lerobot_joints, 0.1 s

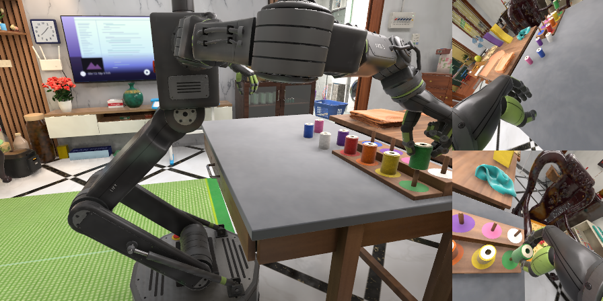R joints 75 77 -81 108 53 -63 63, 500 -407 843, 4 2 -100, 93 -36 3, 27, tips 15 28 124, 24 70 126, 6 68 125, -10 43 56, -22 42 51. L joints 90 112 -90 131 109 -51 -29, 304 356 890, 7 -6 -100, -76 65 -9, 30, tips 15 -25 124, 21 -69 126, 4 -69 125, -12 -69 122, -28 -72 109. Torso joints 315. Base. Camera -14 -855 1041, 16 93 -33, 98 -18 -2
{"right_j1.pos": 75.2, "right_j2.pos": 76.6, "right_j3.pos": -80.8, "right_j4.pos": 108.3, "right_j5.pos": 52.5, "right_j6.pos": -63.2, "right_j7.pos": 62.6, "right_grip.pos": 28, "right_thumb_x.pos": 15.1, "right_thumb_y.pos": 27.7, "right_thumb_z.pos": 123.9, "right_index_x.pos": 23.8, "right_index_y.pos": 70.5, "right_index_z.pos": 125.7, "right_middle_x.pos": 6.1, "right_middle_y.pos": 68.0, "right_middle_z.pos": 124.7, "right_ring_x.pos": -10.3, "right_ring_y.pos": 43.2, "right_ring_z.pos": 56.0, "right_little_x.pos": -22.0, "right_little_y.pos": 42.0, "right_little_z.pos": 51.1, "left_j1.pos": 89.6, "left_j2.pos": 112.3, "left_j3.pos": -90.0, "left_j4.pos": 130.9, "left_j5.pos": 108.5, "left_j6.pos": -51.2, "left_j7.pos": -28.7, "left_grip.pos": 31, "left_thumb_x.pos": 14.8, "left_thumb_y.pos": -24.7, "left_thumb_z.pos": 124.4, "left_index_x.pos": 21.1, "left_index_y.pos": -69.2, "left_index_z.pos": 125.6, "left_middle_x.pos": 3.9, "left_middle_y.pos": -69.3, "left_middle_z.pos": 125.5, "left_ring_x.pos": -12.5, "left_ring_y.pos": -69.4, "left_ring_z.pos": 121.8, "left_little_x.pos": -27.7, "left_little_y.pos": -71.9, "left_little_z.pos": 109.4, "t1.pos": 314.7, "forward.pos": 0.0, "left.pos": 0.0, "turn_left.pos": 0.0}

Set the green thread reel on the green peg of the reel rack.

{"right_j1.pos": 74.7, "right_j2.pos": 76.7, "right_j3.pos": -81.0, "right_j4.pos": 108.2, "right_j5.pos": 52.0, "right_j6.pos": -62.5, "right_j7.pos": 63.0, "right_grip.pos": 12, "right_thumb_x.pos": 17.1, "right_thumb_y.pos": 42.3, "right_thumb_z.pos": 119.7, "right_index_x.pos": 22.4, "right_index_y.pos": 59.6, "right_index_z.pos": 123.4, "right_middle_x.pos": 6.1, "right_middle_y.pos": 63.3, "right_middle_z.pos": 123.3, "right_ring_x.pos": -10.7, "right_ring_y.pos": 42.8, "right_ring_z.pos": 55.5, "right_little_x.pos": -21.3, "right_little_y.pos": 41.2, "right_little_z.pos": 51.7, "left_j1.pos": 89.6, "left_j2.pos": 112.3, "left_j3.pos": -90.0, "left_j4.pos": 130.9, "left_j5.pos": 108.5, "left_j6.pos": -51.2, "left_j7.pos": -28.7, "left_grip.pos": 31, "left_thumb_x.pos": 15.0, "left_thumb_y.pos": -25.1, "left_thumb_z.pos": 124.2, "left_index_x.pos": 21.1, "left_index_y.pos": -69.5, "left_index_z.pos": 125.6, "left_middle_x.pos": 3.9, "left_middle_y.pos": -68.6, "left_middle_z.pos": 125.3, "left_ring_x.pos": -12.8, "left_ring_y.pos": -68.9, "left_ring_z.pos": 121.7, "left_little_x.pos": -27.7, "left_little_y.pos": -72.1, "left_little_z.pos": 109.4, "t1.pos": 314.7, "forward.pos": 0.1, "left.pos": 0.0, "turn_left.pos": 0.0}
